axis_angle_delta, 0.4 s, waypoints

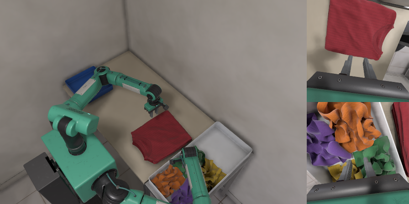R 508 -284 109, 0 1 -100, 32 95 1, 32. L 560 68 254, 0 0 -100, -100 0 0, 30. Base. Camera -27 -627 1543, 39 47 -79, 76 -64 0

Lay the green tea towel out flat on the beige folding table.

right position: 0.7 -0.9 -3.9; rotation: -0.01 0.00 1.00 18.5
left position: 0.0 0.0 0.0
base: 0.0 0.0 0.0
